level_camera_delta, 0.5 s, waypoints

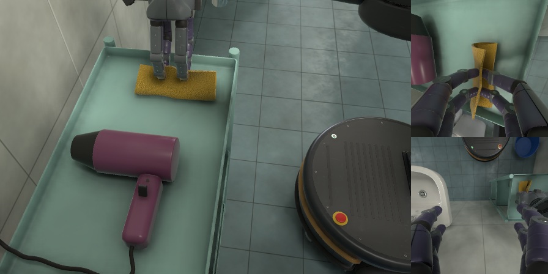R -24 234 801, 0 100 0, -15 0 -99, 151, tips 22 -87 176, 22 87 176, -22 87 176, -22 -87 176. L -67 504 532, -3 94 -35, 9 35 93, 0, tips 21 10 174, 22 -9 174, -22 -8 174, -22 8 173. Camera 1356, -1 81 59, 100 1 0

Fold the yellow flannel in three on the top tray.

R500500499 L500511512493498501500t500481491i500529484m500528484r500474486
